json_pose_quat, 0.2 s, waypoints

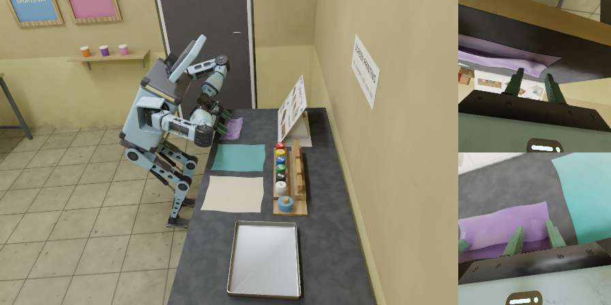R 443 -99 38, 76 0 -64, 0 -100 0, 44. L 444 90 35, 76 0 -65, 0 100 0, 44. Base. Camera 759 -1808 1112, -14 80 -58, 99 12 -9
{"right": {"position": [0.443, -0.099, 0.038], "rotation": [0.002, 0.907, -0.001, 0.422], "gripper": 0.044}, "left": {"position": [0.444, 0.090, 0.035], "rotation": [0.420, 0.000, 0.907, 0.000], "gripper": 0.044}, "base": [0.000, 0.000, 0.000]}

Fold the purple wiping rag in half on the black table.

{"right": {"position": [0.446, -0.103, 0.050], "rotation": [0.002, 0.929, -0.001, 0.370]}, "left": {"position": [0.445, 0.094, 0.047], "rotation": [0.372, 0.000, 0.928, 0.000]}}
